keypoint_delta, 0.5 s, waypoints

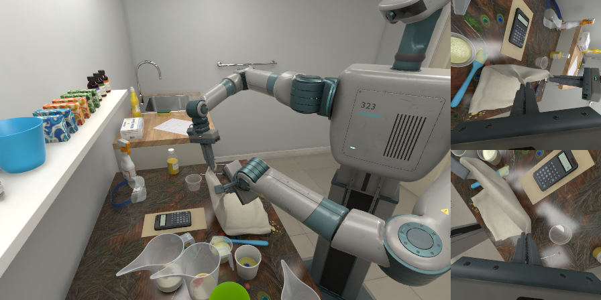R -64 543 882, 19 98 -9, -84 21 50, 4. L 8 519 683, -26 70 67, -50 -69 53, 3. Camera 1508, 0 46 89, 100 0 0

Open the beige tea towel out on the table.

R474539493498501500490501505 L483533490495506493500511487
